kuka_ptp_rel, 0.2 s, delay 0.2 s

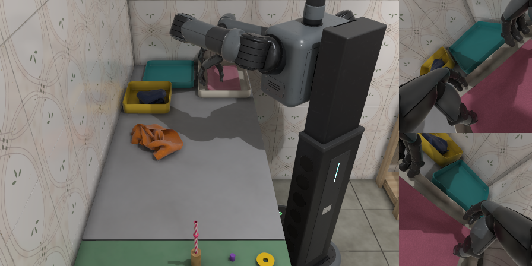R joints 54 22 -40 65 53 -67 -19, 705 -77 881, -1 -18 -98, 60 79 -15, 62, tips 17 7 124, 27 86 125, 6 84 125, -16 84 121. L joints 88 36 -101 104 67 -84 143, 544 32 881, -9 -11 -99, -61 -78 14, 63, tips 17 -7 123, 27 -86 124, 6 -85 124, -16 -84 121. Torso joints 669. Base. Camera -772 999 1734, 67 -46 -58, -56 -83 0

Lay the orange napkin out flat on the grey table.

R: PTP_REL {A1 0.15, A2 -0.13, A3 -0.04, A4 -0.26, A5 0.01, A6 0.04, A7 -0.03}
R: GRIP(62.3)
L: GRIP(61.9)
